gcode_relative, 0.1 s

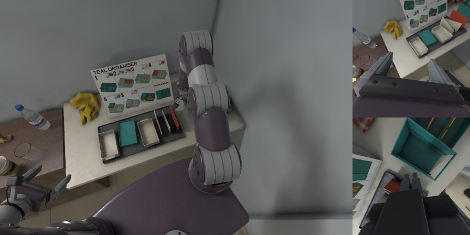R 460 -374 130, 11 -20 -97, -85 -53 1, 10. L 335 273 304, 66 -42 -63, -69 -67 -27, 94. Base. Head -30 59. Camera 1 -34 920, 44 -26 -86, -50 -87 0

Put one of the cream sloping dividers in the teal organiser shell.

T1 G91 G1 X0.0 Y15.8 Z-0.6 A0.0 B-0.4 C4.0 S10.2
